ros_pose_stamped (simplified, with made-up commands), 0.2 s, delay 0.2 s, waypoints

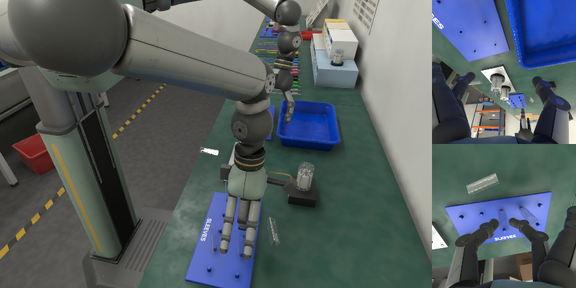R 513 -264 75, 0 -10 -99, -4 -99 10, 17, tips 0 -18 145, 23 102 129, 0 16 147, -23 103 129. L 529 165 107, -15 -34 -93, 92 -39 0, 105, tips 0 62 145, 23 -102 129, 0 -61 147, -23 -102 129. Base. Camera 560 -671 568, -21 79 -58, 97 24 -3
right_pose: {position: {x: 0.5127, y: -0.2642, z: 0.0745}, orientation: {x: 0.998, y: -0.019, z: 0.001, w: 0.052}}
right_gripper: {position: 0.0170}
right_thumb: {thumb_x: 0.0000, thumb_y: -0.0184, thumb_z: 0.1449}
right_index: {index_x: 0.0230, index_y: 0.1023, index_z: 0.1291}
right_middle: {middle_x: 0.0000, middle_y: 0.0163, middle_z: 0.1466}
right_ring: {ring_x: -0.0230, ring_y: 0.1027, ring_z: 0.1292}
left_pose: {position: {x: 0.5292, y: 0.1645, z: 0.1067}, orientation: {x: 0.817, y: 0.545, z: -0.159, w: 0.104}}
left_gripper: {position: 0.1052}
left_thumb: {thumb_x: 0.0000, thumb_y: 0.0624, thumb_z: 0.1451}
left_index: {index_x: 0.0230, index_y: -0.1024, index_z: 0.1293}
left_middle: {middle_x: 0.0000, middle_y: -0.0605, middle_z: 0.1470}
left_ring: {ring_x: -0.0230, ring_y: -0.1024, ring_z: 0.1292}
base: {forward: 0.0000, left: 0.0000, turn_left: 0.000}

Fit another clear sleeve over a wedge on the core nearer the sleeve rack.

right_pose: {position: {x: 0.5129, y: -0.2647, z: 0.0752}, orientation: {x: 0.998, y: -0.019, z: 0.001, w: 0.052}}
right_gripper: {position: 0.0002}
right_thumb: {thumb_x: 0.0000, thumb_y: -0.0167, thumb_z: 0.1441}
right_index: {index_x: 0.0230, index_y: 0.0993, index_z: 0.1316}
right_middle: {middle_x: 0.0000, middle_y: 0.0117, middle_z: 0.1451}
right_ring: {ring_x: -0.0230, ring_y: 0.1002, ring_z: 0.1312}
left_pose: {position: {x: 0.5294, y: 0.1652, z: 0.1065}, orientation: {x: 0.817, y: 0.545, z: -0.159, w: 0.104}}
left_gripper: {position: 0.1060}
left_thumb: {thumb_x: 0.0000, thumb_y: 0.0628, thumb_z: 0.1450}
left_index: {index_x: 0.0230, index_y: -0.1023, index_z: 0.1294}
left_middle: {middle_x: 0.0000, middle_y: -0.0613, middle_z: 0.1469}
left_ring: {ring_x: -0.0230, ring_y: -0.1023, ring_z: 0.1293}
base: {forward: -0.0001, left: -0.0001, turn_left: 0.000}
